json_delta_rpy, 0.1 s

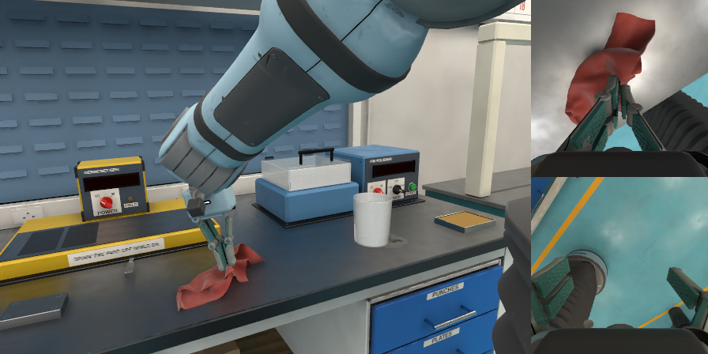R 521 -387 200, 0 0 -100, 0 -100 0, 120. L 363 539 51, 4 -20 -98, 23 -95 21, 2. Camera -171 233 339, 90 37 -21, 37 -93 -4

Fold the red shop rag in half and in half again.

{"left": {"position": {"x": -0.6, "y": 3.3, "z": -6.6}, "rotation": {"roll": 1.0, "pitch": 0.5, "yaw": 0.0}, "grip": 0.00}}
